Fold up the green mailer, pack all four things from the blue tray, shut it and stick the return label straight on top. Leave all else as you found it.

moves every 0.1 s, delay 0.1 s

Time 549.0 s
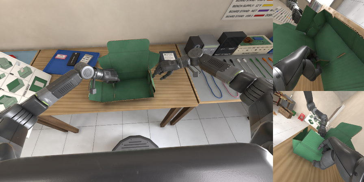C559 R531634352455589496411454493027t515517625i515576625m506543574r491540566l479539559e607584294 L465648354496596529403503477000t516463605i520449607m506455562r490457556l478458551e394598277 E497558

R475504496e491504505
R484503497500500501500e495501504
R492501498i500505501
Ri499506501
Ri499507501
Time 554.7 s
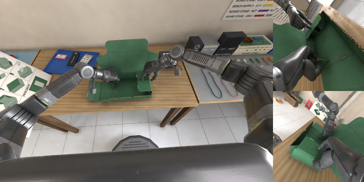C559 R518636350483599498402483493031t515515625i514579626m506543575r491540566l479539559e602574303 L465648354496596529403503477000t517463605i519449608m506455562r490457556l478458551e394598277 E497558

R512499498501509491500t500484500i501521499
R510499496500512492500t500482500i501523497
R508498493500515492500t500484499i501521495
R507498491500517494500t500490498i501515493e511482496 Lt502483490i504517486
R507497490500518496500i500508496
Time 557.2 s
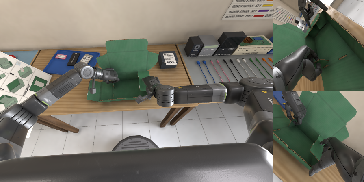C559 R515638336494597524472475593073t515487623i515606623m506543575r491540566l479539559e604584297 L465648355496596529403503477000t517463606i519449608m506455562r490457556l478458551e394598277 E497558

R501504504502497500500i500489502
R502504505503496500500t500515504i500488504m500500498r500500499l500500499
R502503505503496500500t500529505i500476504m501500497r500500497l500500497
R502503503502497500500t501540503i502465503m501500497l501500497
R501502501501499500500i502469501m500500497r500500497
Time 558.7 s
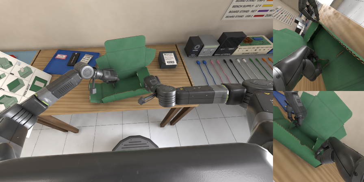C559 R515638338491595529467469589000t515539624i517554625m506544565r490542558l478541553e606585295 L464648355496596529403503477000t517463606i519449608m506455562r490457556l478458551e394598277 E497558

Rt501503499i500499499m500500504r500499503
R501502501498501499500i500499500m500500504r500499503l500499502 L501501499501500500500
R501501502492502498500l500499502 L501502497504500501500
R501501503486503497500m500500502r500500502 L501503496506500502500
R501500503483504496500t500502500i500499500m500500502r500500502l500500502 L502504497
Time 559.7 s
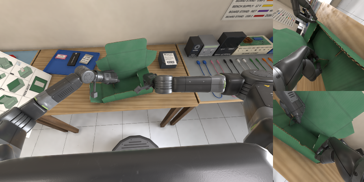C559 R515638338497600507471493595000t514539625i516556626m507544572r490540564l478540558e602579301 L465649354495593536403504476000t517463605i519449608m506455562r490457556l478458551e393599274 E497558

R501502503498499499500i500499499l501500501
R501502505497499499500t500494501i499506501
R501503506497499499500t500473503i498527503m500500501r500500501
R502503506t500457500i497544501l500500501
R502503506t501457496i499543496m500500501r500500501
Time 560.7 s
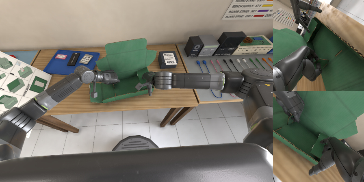C559 R516640342498600504469496595077t515487623i517615620m507544574r490540566l479539559e602579302 L465649354494593536403503476000t517463605i519449608m506455562r490457556l478458551e393599274 E497558

R502502505500499500500i499500500
R502503505i499497501
R502503506i499495502
R502503506499498500500i498495502
R506501506498490499500i498495502
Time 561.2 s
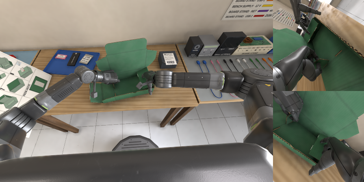C559 R516641345498600504467496594075t515488623i517611621m507544574r490540566l479539559e602578302 L465649354495593536403504476000t517463605i519449608m506455562r490457556l478458551e393599274 E497558

R511500506497481498500i497495502
R512500507497476498500i498495502e514477498 L501505500
R511500508497475499500i498495502e511476500
R510500509498475500500i498494502e507477502
R509501510499475500500
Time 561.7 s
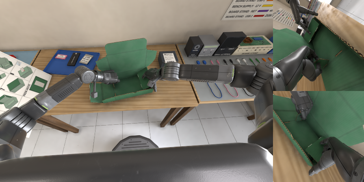C559 R521641348499600500431499572073t515488623i515607623m507544574r490540566l479539559e607569301 L465649354495593536403504476000t517463605i519449608m506455562r490457556l478458551e393599274 E497558

R509502511500474500500i499495502 L500505499499501501500
R508502511500474500500
R508502511499475499500
R508502511499475499500
R508502511500474499500
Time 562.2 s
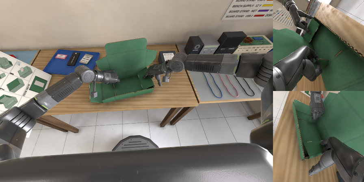C559 R525641353500600500407500536072t515488623i515605624m507544574r490540566l479539559e606562304 L465649354494593536403503477000t517463605i519449608m506455562r490457556l478458551e393599274 E497558

R507502510500475500500
R505502506499484500500
R503502502499493500500
Ri500496501
hold
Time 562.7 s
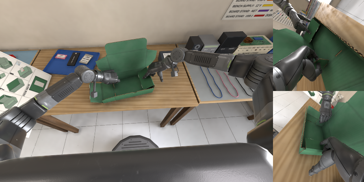C559 R527642355499600500402499517073t515488623i514606623m507544574r490540566l479539559e604567304 L465648354494593536403503477000t517463605i519449608m506455562r490457556l478458551e393599274 E497558

Ri501496502
R500501500500497499500t500505502i501498501 Lt501483490i504517485
R498502502500491499500t500511501i501499500
R495503504500486500500t500511501i501499500
R492504505499484500500t500512500
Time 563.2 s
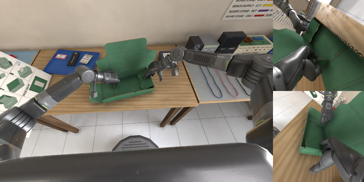C559 R526642356499600500400499507061t515498624i515604624m507544574r490540566l479539559e601569306 L465649354494593536403503477000t517463605i519449607m506455562r490457556l478458551e393599274 E497558

R492504504499485499500t500512500
R491503503500487499500t499512500i500502499
R491502503500490499500t500514500 L500503500499500500500
R491501502500491499500t500515500i500503499 L500500501497500499500
R492501501500492500500t500504500i500496501 L500498502495500499500
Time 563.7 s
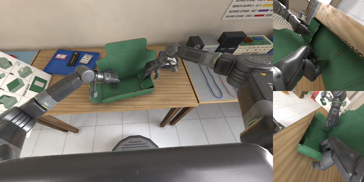C559 R522643358499600499401499487041t515517625i515602625m507544574r490540566l479539559e593572310 L465648354494594535403503476000t517463605i519449608m506455562r490457556l478458551e393599275 E497558

R492500501500493500500t500503499i500492502m500500499r500500499l500500499 L500496503495501499500
R493500500500494500500t500503499i500491502m500500498r500500498l500500498 L500496502496501499500
Re494497503
Rt500502500m500500498r500500498
Rl500500499
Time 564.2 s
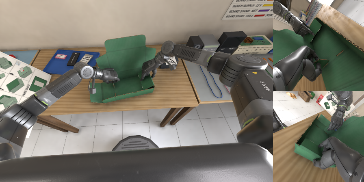C559 R520644358499600499402499479031t515521624i515590628m507544572r490540564l479539558e589572311 L465647354496596529403503477000t517463605i519449607m506455562r490457556l478458551e394598276 E497558

R501500499
hold
Rt500502499
Ri500502499
Rt500502500
R501501500
R502502500
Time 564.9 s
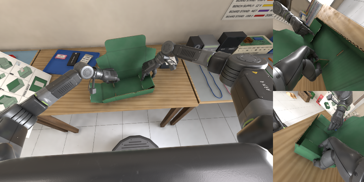C559 R520644358499600499402499479030t515522624i515589628m507544571r490540563l478540557e589572311 L465647354496596529403503477000t517463605i519449607m506455562r490457556l478458551e394598276 E497558

R502502500i500502499
R502502500
R503502500501500499500i500502499
R503502499i500502499
R503502499501500497500
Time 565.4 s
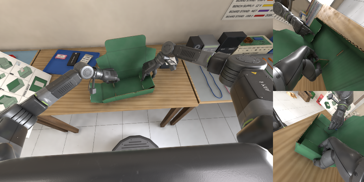C559 R521645359500600500402500479029t515523624i515589628m507544571r490540563l478540557e589573311 L465647354496596529403503477000t517463605i519449607m506455562r490457556l478458551e394598276 E497558

R502502499501500496500i500502499
R501502499501500495500
R500499499500500501500i500502499 L500499499
hold
hold
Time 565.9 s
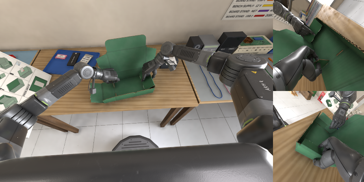C559 R521645358501600500402501479028t515523624i515588628m507544571r490540563l478540557e589573311 L465647354496596529403503477000t516463605i519449607m506455562r490457556l478458551e394598276 E497558

hold
hold
hold
R501501500500500497500
R502502500501501494500
Ri500503499
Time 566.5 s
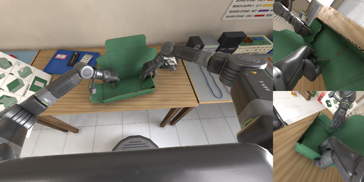C559 R521646359505600500402505479028t515523624i515588628m507544571r490540563l478540557e588572311 L465647354496596529403503477000t516463605i519449607m506455562r490457556l478458551e394598276 E497558

hold
R500499499500500501500
hold
hold
hold
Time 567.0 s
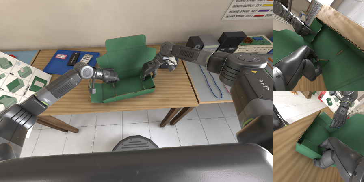C559 R521646359505600501402505480028t515523624i515588628m507544571r490540563l478540557e588572311 L465647354496596529403503477000t516463605i519449607m506455562r490457556l478458551e394598276 E497558

hold
hold
R501501500500500499500i500503499
R501503501501500498500i500503499
hold
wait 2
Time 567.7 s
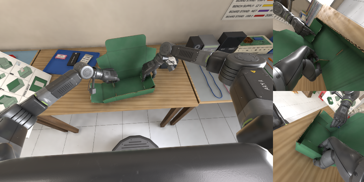C559 R521646359507600501402507480028t515523624i516587628m507544570r490540563l478540557e588572312 L465647354496596529403503477000t516463605i519450607m506455562r490457556l478458551e394598276 E497558

L501499499
hold
R501501499
hold
R501501499
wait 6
R502500500499500501500
R503498500499500503500t500496500i499505498
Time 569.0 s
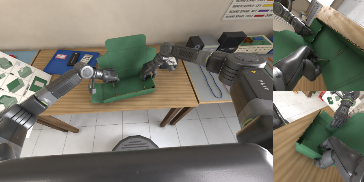C559 R521646359507600502402507480028t515523624i516587628m507544570r490540563l478540557e588572312 L465647354496596529403503477000t516463605i519450607m506455562r490457556l478458551e394598276 E497558

R504496500499500505500t500487501i499504498m500500502r500500502l501500501
R504495500499500505500t500481500i500504497m500499503l500500502
Rt500484500m500500502r500500502
Ri500502497m500500502r500500502
Rt500496500i500501497l501500501
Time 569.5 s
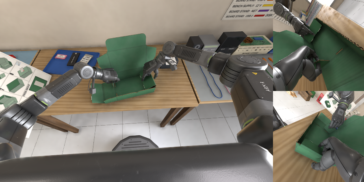C559 R522645359500600500402500479050t515504624i515593625m507544573r490540565l478539559e589573311 L465647354496596529403503477000t516463605i520450607m506455562r490457556l478458551e394598276 E497558

Ri500499498
Ri500498499m499500501
Ri500498501
R501499499t500506500i500493502
Li504517487
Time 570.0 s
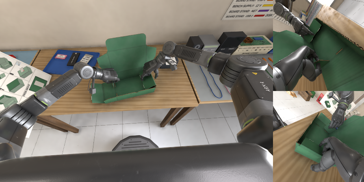C559 R522645359500600500402500479051t515502624i515593624m506544574r490540566l479539560e589573311 L465647354496596529403503477000t516463605i520450607m506455562r490457556l478458551e394598276 E497558

Rt500505500i500495501m501500500
Rt500505500
Rt500505500
hold
Rt500504500
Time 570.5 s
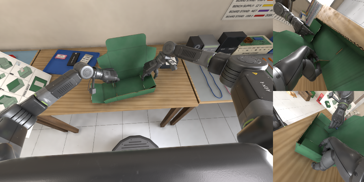C559 R522645359500600500402500479040t515512624i515591625m507544575r490540566l479539560e590573311 L465647354496596529403503477000t516463606i519450607m506455562r490457556l478458551e394598276 E497558

hold
Rt500503500
hold
Rt500502500
Rt500502500
Rt500502500
Rt500502500
Rt500502500
hold
Rt500502500
hold
Rt500502500
Rt500502500
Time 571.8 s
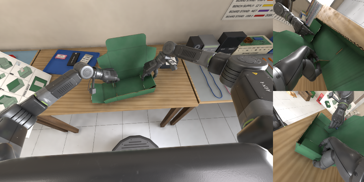C559 R522645359500600500402500479032t515520624i515591625m507544575r490540566l479539560e590573311 L465647354496596529403503477000t516463606i519450607m506455562r490457556l478458551e394598276 E497558

hold
Rt500502500
hold
Rt500502500
Rt500502500
hold
Rt500502500
Rt500502500
Rt500502500
Rt500502500
Rt500502500
Rt500503499i500492501 Lt502482488
Rt501505499i501490501m500500498r500500498l500500499
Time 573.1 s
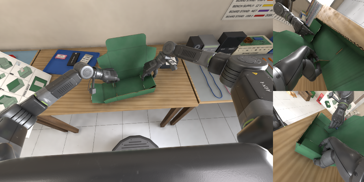C559 R522645359500600500402500479027t515525624i515590625m507544575r490540566l479539560e590573311 L465647354496596529403503477000t516463605i519450607m506455562r490457556l478458551e394598276 E497558

Rm500500497l500500498
Rt500505499i500494500r500500497
Rt501507499i500494500m500500498l500500498
Rt501508498i500493500m500500498
Rt501509498i500491500r500501498
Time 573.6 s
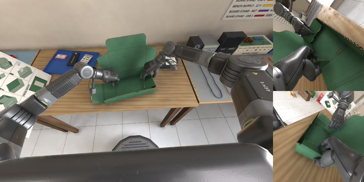C559 R522645359501600500402500479020t515528624i515583626m507544571r490540563l479540557e589573311 L465647354496596529403503477000t516463606i519450607m506455562r490457556l478458551e394598276 E497558

Rt501511497i501490499l500500499
Rt501512497i501490499m500500499
Rt501515497i501490499m500500498
Rt501517496i500490499r499500499l500501499
Rt501518495i500489498
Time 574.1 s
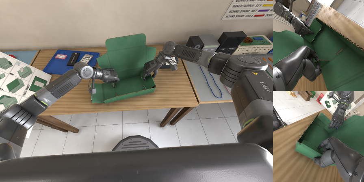C559 R522645359501600500402501479015t515530624i516577625m507544569r490541561l479540556e589573311 L465647354496596529403503477000t516463606i519449607m506455562r490457556l478458551e394598276 E497558

Rt501520494i501487498r500500499
Ri501487498m500500499l500500499
Rt502521493i502486498r500501499
Rt502522492i502486497
Rt502522492i502485497m500499499r500500499l501500499
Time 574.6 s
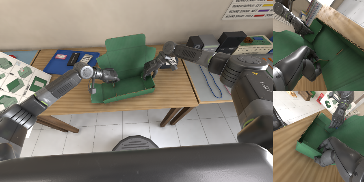C559 R522645359501600500402501479012t515532624i516575625m507545567r490542560l478540554e589573311 L464647354496596529403503477000t516463606i519449608m506455562r490457556l478458551e394598276 E497558

R499500499t502523491i502483496r500500499
R498501499502500494500t502524491i502483496m500500499
R498503499503499488500i502481496r500501499
R497504498503499484500t502525490i502480495m500500499l500501499
R498505498503499483500t502526489r500500499
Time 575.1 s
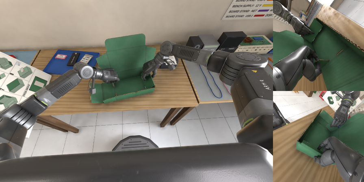C559 R522645360513599503403513479011t516533624i516573625m507544566r490542559l479541553e587570313 L464647354496595529403503477000t516463606i519449608m506455562r490457556l478458551e394598276 E497558

R499507498504499482500t502528488i502479495
R501509499504499483500t502530487m500500499r500500499l500500499e481487509
R503509499503500487500t502532485i502480495
Rt503532486i503477494r500501499
R505509500t503533485i503476494m500501499
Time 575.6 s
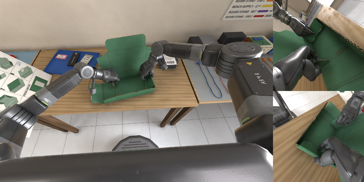C559 R522646360529596507407529479013t516530625i516571623m507544564r490543557l478541552e582565316 L465647355496595529403503477000t516463606i519449608m506455562r490457556l478458551e394598277 E497558

Rt503535485i503475494r499501499
Rt503536484i503474493l500500499
hold
hold
hold
R505510501
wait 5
R505508501500500499500t503532486i503476494
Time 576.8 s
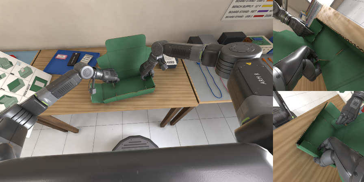C559 R522646360528596507407529479014t516530625i515571623m507545564r489543557l478541551e582566316 L465647355496595530403503477000t516463606i519449608m506455562r490457556l478458551e394598277 E497558

R505506501499500503500t501517494i502486499m500499504r500498503l501500501
R505506501t500499499i501497502m500500506r501496505l501498506
R504506501500501498500t499492500i500501502m500498508r501497506l501498507
Rt499491500m500499507r500499506
Rt499493500i499502501r500501504l500500503
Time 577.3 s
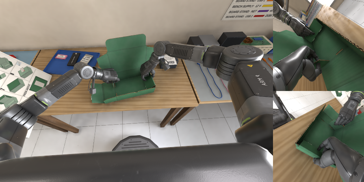C559 R522646360524597505405524478021t515522625i515572625m507543573r490540564l479539558e583567315 L465647354496596529403503477000t516463606i519450608m506455562r490457556l478458551e394598276 E497558

Rr500500502l500500502 Li504516488
Rt500500499r500500501
R503503499501500498500t500507500
R503503499501500495500t500506500i500499500
R503504499501500493500
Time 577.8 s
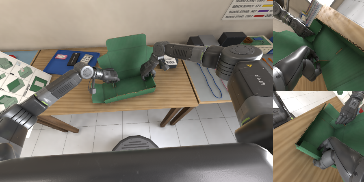C559 R522647360526596506406527479019t515524624i515573626m507543574r490540566l479539560e582567315 L465647354496596529403503477000t516463606i519449608m506455562r490457556l478458551e394598276 E497558

R503504499502500493500t500504500
R504505499502500494500t501507499i501491499m500500499l500500499 L500500500
Ri501492499m500500498r500501498l500500498
hold
Rm500500498
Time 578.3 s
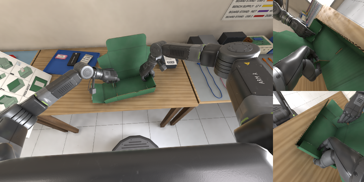C559 R522647360532594508408533479018t515525625i515572625m507543572r490541564l478539558e581566316 L465647354496596529403503477000t516463606i519449608m506455562r490457556l478458551e394598277 E497558

Rr500500499l501500499
hold
hold
hold
R504505499
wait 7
R504506499500500494500
R503508500501500491500
R503509500502500488500
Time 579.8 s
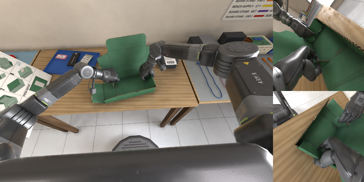C559 R522647360536593508409537479019t516524625i515571625m507543571r490540563l479539557e579565317 L465647355496595529403503477000t516463606i519449608m506455562r490457556l478458551e394598277 E497558

R503509500503500488500t500508498i501494499r500500499
hold
R505508500501500494500
hold
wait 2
R506506500500500498500i501494500m500500499 Lt502490494i502509494
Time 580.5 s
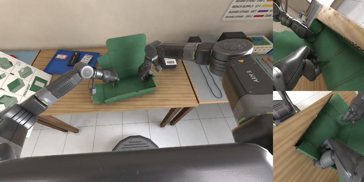C559 R522647360542590510412543480022t516520624i515570624m507543571r490540563l479539557e576564318 L465647355496595529403503477000t516463606i519449608m506455562r490457556l478458551e394598277 E497558

R506504500499500500500l500501499 L500499500t500501500i500501500
R505503500499500502500 L501492500i500499500
R504502500499500503500m500500499r500501499 L501484500t500502500i500498500
R504501500499500503500t499508499m500500498l500500499 L501478500499498499500t500502500i500498500
R504500500499500503500r500501498 L501479500497494499500t500503500i500497500
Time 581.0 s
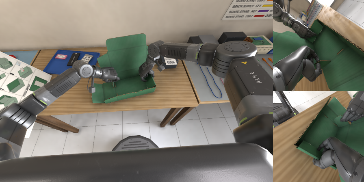C559 R522647360535593508409536479018t516524624i516571625m507543569r490541562l479540556e579566316 L465643354496596529403503476000t515465606i519448608m506455562r490457556l478458551e393596277 E497558

R503500500t499508499i500492499m500500497r500500497l500500498 L501482499492488498500t501508502i499489500m500501504r500501504l500501501
Ri501491499m500500497l500501498 L502484497488482496500t501511501i498484500m500502507l501503503
R502500499500500500500i501492499m500500497r499500497l500501498 L502485497486478495500t500515502i497482500m500501508r500502507l501502505
Rt500506499m500500497l500501498e500497501 L502486497486476495500t498513505i497483502m500500507l500501503
Rm500501498r500501498l500501498 L501488496488476496500t498515512i498483510m500500505r500499503l500500502
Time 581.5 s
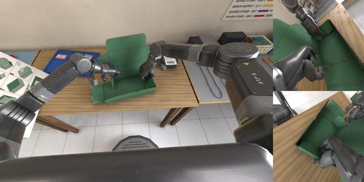C559 R522647360532594508408533478017t516525624i515571625m507543565r490541558l478541553e580566316 L465635353497600509415502448026t515482609i516426609m506456571r490459563l479461556e394595279 E497558

Rt500505499 L501490493491475496500t499516515i499486516r500500502l500500502
Ri500493498r500501499 L502494491496474498500t503520511i500484513r500500502l501501502
L503497490499473499500t502517505i500484506m500500501l500500502
L504499490501472500500t501512500i500486500r500501501l500500502
Rt501505499i501493499 L504499490501471500500t498507499i500491499r500501501
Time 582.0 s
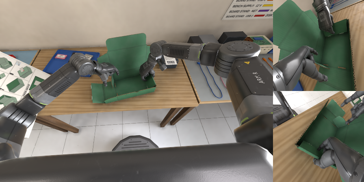C559 R522647360532594508408533478017t515525624i514571625m507544564r490542557l478542552e580565316 L466633349499600501451500413068t516510624i515397624m506457574r490460565l478461559e394598276 E497558

L503500489501472500500t499504499
L503500489501472500500
L503500490502472500500i500499500
L503499490501472500500
L503499490501472500500
